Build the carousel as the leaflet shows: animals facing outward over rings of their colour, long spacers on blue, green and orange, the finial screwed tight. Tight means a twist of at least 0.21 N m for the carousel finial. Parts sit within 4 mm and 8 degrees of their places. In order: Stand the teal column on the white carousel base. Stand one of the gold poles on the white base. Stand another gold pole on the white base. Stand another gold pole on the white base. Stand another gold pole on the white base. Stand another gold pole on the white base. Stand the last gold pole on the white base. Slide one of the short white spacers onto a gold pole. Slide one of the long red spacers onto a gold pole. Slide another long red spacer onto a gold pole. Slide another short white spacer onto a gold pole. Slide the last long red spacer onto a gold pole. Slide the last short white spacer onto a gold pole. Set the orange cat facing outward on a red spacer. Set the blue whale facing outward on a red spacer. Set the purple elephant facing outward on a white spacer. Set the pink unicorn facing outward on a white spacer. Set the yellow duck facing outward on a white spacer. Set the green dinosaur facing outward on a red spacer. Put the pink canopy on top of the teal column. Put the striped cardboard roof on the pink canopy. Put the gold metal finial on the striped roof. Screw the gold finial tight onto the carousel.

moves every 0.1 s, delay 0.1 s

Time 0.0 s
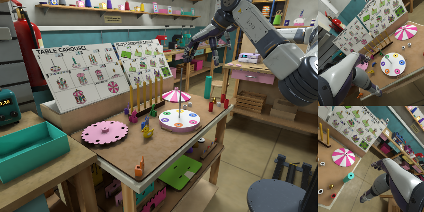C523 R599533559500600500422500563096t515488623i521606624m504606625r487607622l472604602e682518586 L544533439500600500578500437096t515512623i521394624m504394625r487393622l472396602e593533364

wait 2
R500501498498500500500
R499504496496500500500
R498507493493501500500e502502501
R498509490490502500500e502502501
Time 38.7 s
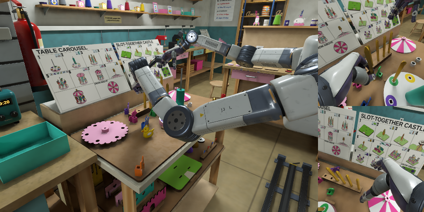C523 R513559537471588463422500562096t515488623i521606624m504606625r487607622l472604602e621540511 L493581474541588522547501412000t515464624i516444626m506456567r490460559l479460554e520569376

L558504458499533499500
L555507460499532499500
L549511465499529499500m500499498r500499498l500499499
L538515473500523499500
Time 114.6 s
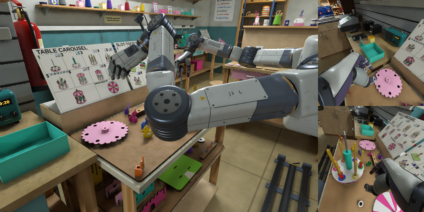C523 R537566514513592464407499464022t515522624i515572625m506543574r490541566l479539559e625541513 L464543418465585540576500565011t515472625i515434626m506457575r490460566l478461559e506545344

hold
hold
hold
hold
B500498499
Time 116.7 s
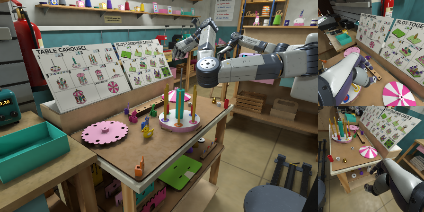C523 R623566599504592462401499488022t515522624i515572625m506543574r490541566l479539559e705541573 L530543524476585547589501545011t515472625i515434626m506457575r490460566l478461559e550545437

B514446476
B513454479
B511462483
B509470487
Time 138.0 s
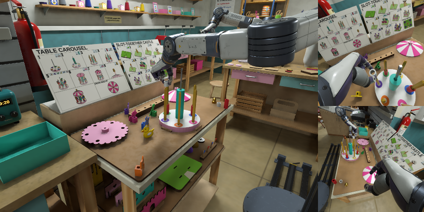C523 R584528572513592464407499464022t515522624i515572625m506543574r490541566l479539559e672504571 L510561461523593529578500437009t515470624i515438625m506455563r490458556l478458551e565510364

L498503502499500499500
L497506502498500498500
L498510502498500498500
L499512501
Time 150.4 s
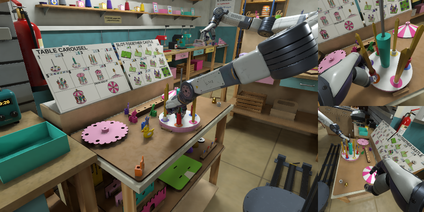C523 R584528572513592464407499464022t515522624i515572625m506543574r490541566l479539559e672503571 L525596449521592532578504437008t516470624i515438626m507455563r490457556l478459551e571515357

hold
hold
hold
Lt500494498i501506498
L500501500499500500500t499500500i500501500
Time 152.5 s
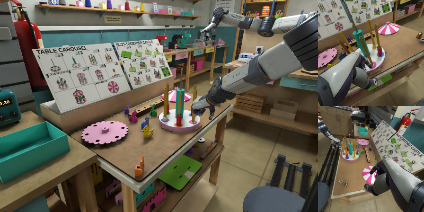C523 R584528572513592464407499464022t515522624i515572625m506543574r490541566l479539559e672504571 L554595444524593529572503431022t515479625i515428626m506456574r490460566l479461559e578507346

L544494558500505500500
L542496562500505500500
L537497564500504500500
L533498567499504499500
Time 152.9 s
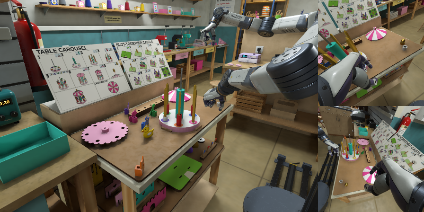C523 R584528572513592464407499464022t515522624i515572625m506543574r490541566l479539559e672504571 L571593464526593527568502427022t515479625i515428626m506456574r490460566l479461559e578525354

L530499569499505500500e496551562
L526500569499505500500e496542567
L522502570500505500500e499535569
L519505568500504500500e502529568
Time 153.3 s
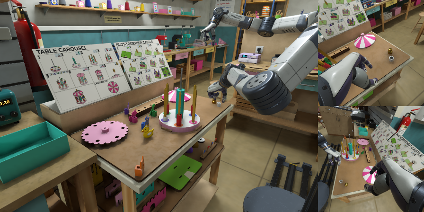C523 R584528572513592464407499464022t515522624i515572625m506543574r490541566l479539559e672503571 L584593493529593524563501423022t515479625i515428626m506456574r490460566l479461559e576545376

L514508560500503500500
L512512548500503500500
L509517533500502500500
L507517520500501500500
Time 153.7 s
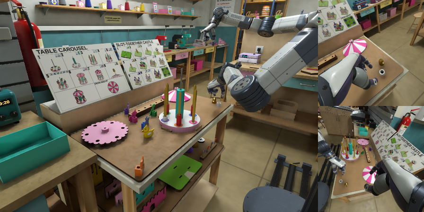C523 R584529573513592464407499464022t515522624i515572625m506543574r490541566l479539559e672503571 L589596514530593523560500420022t515479625i515428626m506456574r490460566l479461559e578554400

L504511508
L502504502
hold
hold
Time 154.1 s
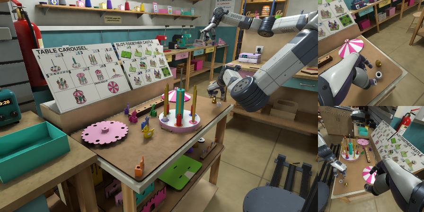C523 R584528572513592464407499464022t515522624i515572625m506543574r490541566l479539559e672503571 L591600519530593522559500419022t515479625i515428626m506456574r490460566l479461559e580556405

hold
L503513503t500503500i500497500
L507525506
L510531508
L508525507
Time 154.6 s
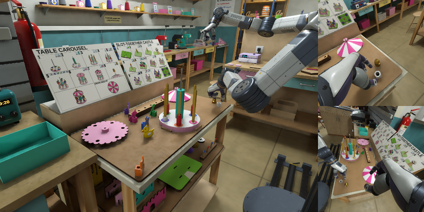C523 R584528572513592464407499464022t515522624i515572625m506543574r490541566l479539559e672504571 L592603519530593522559500419023t515480625i515427626m506456574r490460566l479461559e582558406

L505516504
hold
hold
hold
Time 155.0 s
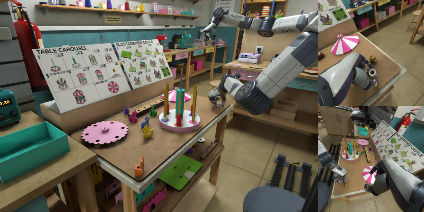C523 R584528573513592464407499464022t515522624i515572625m506543574r490541566l479539559e672504571 L595612522530593522559500419026t515481625i515425626m506456574r490460566l479461559e585561408

hold
Lt500494500i500505500
hold
Lt500494500i500506500
Lt500495500i500506500
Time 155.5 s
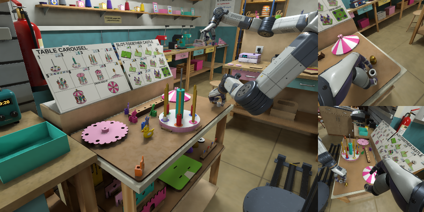C523 R584528573513592464407499464022t515522624i515572625m506543574r490541566l479539559e672504571 L595612522530593522559500419019t515477625i515429626m506456574r490460566l479461559e585561408

Lt500495500i500506500
Li500506500
Lt500495500i500506500
Lt499496500i500506500
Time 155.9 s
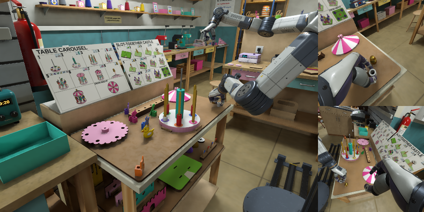C523 R584528572513592464407499464022t515522624i515572625m506543574r490541566l479539559e672504571 L595612522530593522559500419012t515472625i515435626m506456574r490460566l479461559e585561408

L500498500t500499499i500502499
L499488498500499500500t500495498i501506498m500500499r500500499
L496475495500497500500t501491497i502510497m500500497r500500497l500500498e492494494
L488463484500492500500t501488497i502511497e489491484
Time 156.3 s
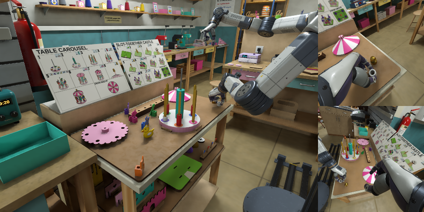C523 R584529573513592464407499464022t515522624i515572625m506543574r490541566l479539559e672504571 L595609521530593522560500420009t515471624i515438625m506456574r490460566l479461559e585560408

L479457472500488500500m500500497r500500497l501500497e487488473
L471456461500486500500t501488497i501511496m500500497r500500497l501499497
L467456455500485500500m500500497r500500497
L465458452500485500500m500500497r500500497l500500498
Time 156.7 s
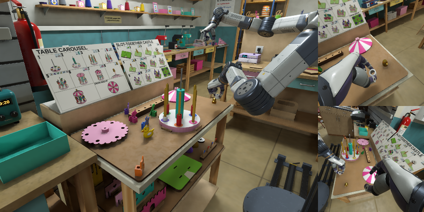C523 R584528573513592464407499464022t515522624i515572625m506543574r490541566l479539559e672503571 L586593510526593527572501430008t515470624i516438625m507456570r490460562l479460556e580556399

L464460451500485500500m500500497r500500497l500500498
L463462451500485500500e488471456
L462463449500484499500m500500497r500499497l500499498
L461465448499485499500
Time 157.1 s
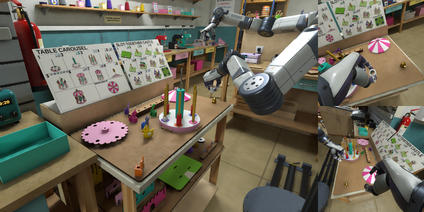C523 R584529573513592464407499464022t515522624i515572625m506543574r490541566l479539559e672504571 L572577492519593532584501446008t515471624i515438625m507456567r490460559l479460553e576548382

L462466448499488499500m500500497l500499498
L461467449500492500500
L463471450500496500500t502488497m500499498r500499499l500499499
L465476454
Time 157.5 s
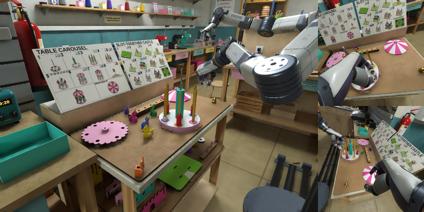C523 R584528572513592464407499464022t515522624i515572625m506543574r490541566l479539559e672504571 L558566474515593535591500459008t515471624i515438625m507456564r490459557l478459551e574532364

L469482459
L476495470t501488497r499498499
L484506480
L491508490
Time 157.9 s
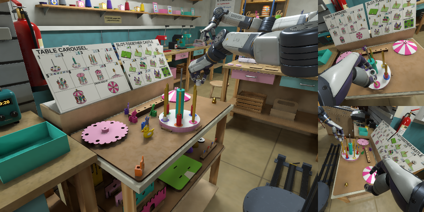C523 R584528572513592464407499464022t515522624i515572625m506543574r490541566l479539559e672504571 L546559458515593535592500460009t516470624i515438625m507455563r490458556l478458551e576512349

hold
hold
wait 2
L499504501499500501500
L498507501
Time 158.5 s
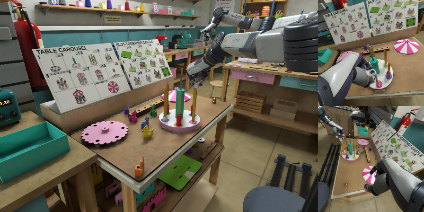C523 R584528572513592464407499464022t515522624i515572625m506543574r490541566l479539559e672504571 L544561456515593535592500460009t516470624i515438625m507455563r490457556l478458551e577509348

L498511501
L499512500
L500515500
L500519500
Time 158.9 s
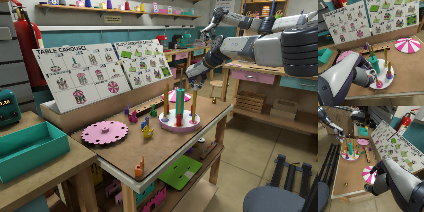C523 R584529573513592464407499464022t515522624i515572625m506543574r490541566l479539559e672503571 L543564456514593534592501460009t516470624i515438625m507455563r490457556l478458551e577512349

L500528500e501511503
L500536500
L499542500
L500545500
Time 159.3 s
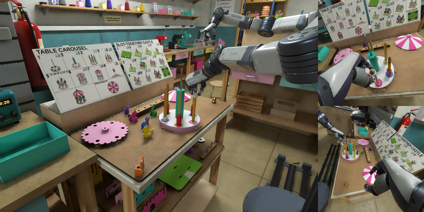C523 R584528572513592464407499464022t515522624i515572625m506543574r490541566l479539559e672504571 L543574456514593534592501460009t516470624i515438625m507455563r490457556l478458551e577516350

L500547499
L500547499
L500543500
L500540500
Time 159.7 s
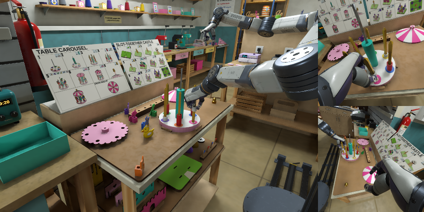C523 R584528572513592464407499464022t515522624i515572625m506543574r490541566l479539559e672504571 L543592456514593534591501460009t516470624i515438625m507455563r490457556l478458551e580526352

L500531500
L500523499
L500512500
hold
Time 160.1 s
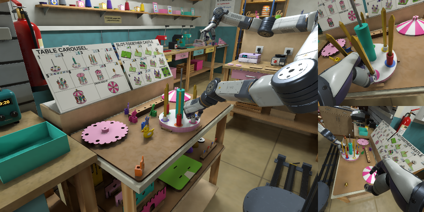C523 R584528573513592464407499464022t515522624i515572625m506543574r490541566l479539559e672504571 L543605456514593534591501460009t516470624i515438625m507455563r490457556l478458551e583533354

hold
hold
hold
hold
hold
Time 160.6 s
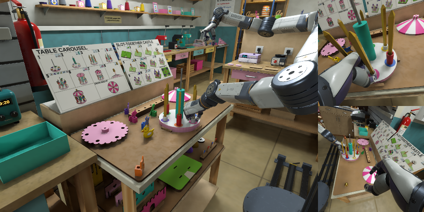C523 R584528572513592464407499464022t515522624i515572625m506543574r490541566l479539559e672504571 L543605456514593534592501460009t516470624i515438625m507455563r490457556l478458551e583534355

Le510512500
Le519522500
Le525529501
Le526529504
Le529531507
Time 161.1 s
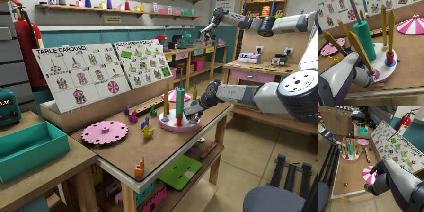C523 R584528572513592464407499464022t515522624i515572625m506543574r490541566l479539559e672504571 L543605456514593534591501460009t516470624i515438625m507455563r490457556l478458551e588540355

Le531532510
Le533534513
Le533534517
L500501500e534533521
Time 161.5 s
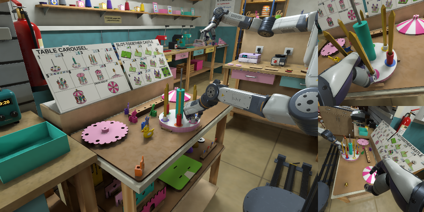C523 R584528572513592464407499464022t515522624i515572625m506543574r490541566l479539559e672504571 L543605456514593534592501460009t516470624i515438625m507455563r490457556l478458551e599552358

Le535532525
Le527524521
hold
hold
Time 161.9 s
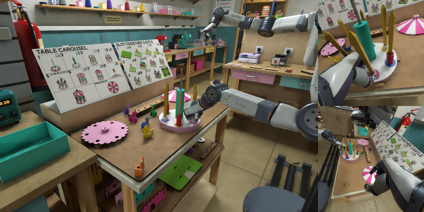C523 R584528572513592464407499464022t515522624i515572625m506543574r490541566l479539559e672504571 L543605456514593534592501460009t516470624i515438625m507455563r490457556l478458551e612563366

hold
Lt500491498i501508498
L500499499t500496499i501503499
L499490494t500501500i500499500
L497478486t500503500i500497500
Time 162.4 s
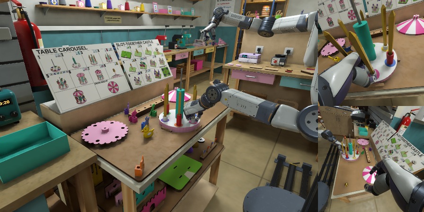C523 R584528572513592464407499464022t515522624i515572625m506543574r490541566l479539559e672504571 L543605456514593534592501460009t516470624i515438625m507455563r490457556l478458551e612564366

L496470469t500505500i500496500
L496471452t500507500i500492500m500500502r500501502l500501501
L495476438m500502507r500502506l501502505
L491480432500500500500m500502508r500501505l500501504
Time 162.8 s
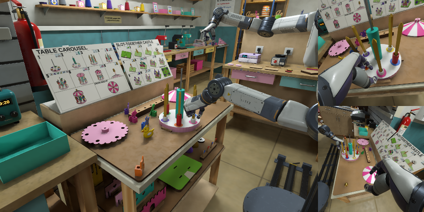C523 R584529573513592464407499464022t515522624i515572625m506543574r490541566l479539559e672504571 L542596446514593534592501460016t516475624i515433625m507455563r490457556l478458551e612558357

L486484430499498501500m500501508r500501503l500501503e516464461
L481487430498495501500m499500505r500502504l501502503e517471471
L475490431497492502500m499499503l501502503
L470491434496491502500t499500500m500500502
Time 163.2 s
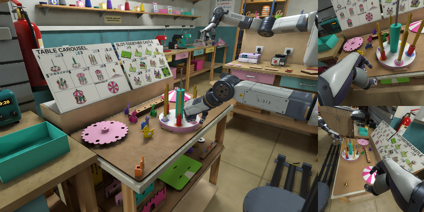C523 R584528572513592464407499464022t515522624i515572625m506543574r490541566l479539559e672503571 L537589419512594533593501463021t516479624i515428625m507457572r490459562l478461556e618544341

L464492436495490503500r500500502
L459494440495489502500m500500501l500499501
L453495443495489503500r500499501
L449497448495489502500r500499501l500499501
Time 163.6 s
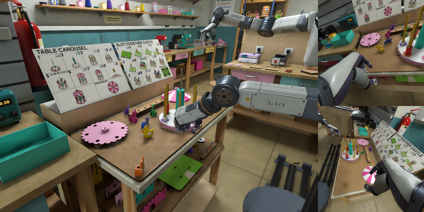C523 R584528572513592464407499464022t515522624i515572625m506543574r490541566l479539559e672503571 L524586394505595529597503475021t515479624i515428625m506457574r490461565l479462558e618538337

L445498454494489502500
L442501459494489502500
L444504468494490502500
L451509477495491502500
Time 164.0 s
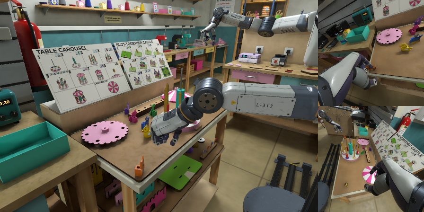C523 R584528572513592464407499464022t515522624i515572625m506543574r490541566l479539559e672503571 L506585377500597524599504487021t515479624i516428625m506457574r490460566l478461559e606535339

L465514487496494502500e471496514
L479518495497496501500
L491514500
hold
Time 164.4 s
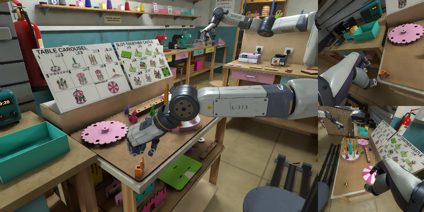C523 R584529573513592464407499464022t515522624i515572625m506543574r490541566l479539559e672503571 L489589369496598519600505496021t515479624i516428625m506457574r490460566l478461559e595533344

L500502501500499501500
hold
hold
hold
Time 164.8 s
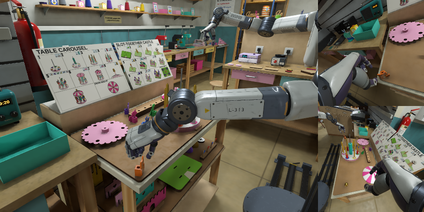C523 R584528572513592464407499464022t515522624i515572625m506543574r490541566l479539559e672503571 L487592369495598518600506498021t515479624i516428625m506457574r490460566l478461559e594534345

L500514503t500495500i499504500
L500527505
L500534507500499500500i499504500
L499528506t501500500i500501500
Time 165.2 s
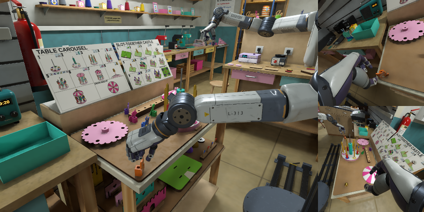C523 R584528572513592464407499464022t515522624i515572625m506543574r490541566l479539559e672503571 L487595370495598518600506498019t515477624i515429625m506457574r490460566l478461559e594536347

L500517504t501496499i501505499m500500499r500500499
Lt500498500i500503500m500499500r500500501
Lt500497499i501504499r500500499
L500500500t500494499i501507499m500500498r500500498l501500498
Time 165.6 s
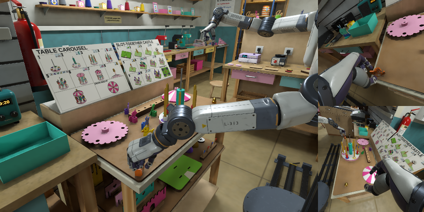C523 R584529573513592464407499464022t515522624i515572625m506543574r490541566l479539559e672503571 L487604372494598518600506499012t516472624i515434625m506457574r490460566l478461559e593540350

Lt499500500i500501500m500500501r501500500l501500500
Lt500497500i500503500m500500499r500500499
Lt500504501i499496501m500500502r500500501
Lt500502501i499498501m500500501l500500501
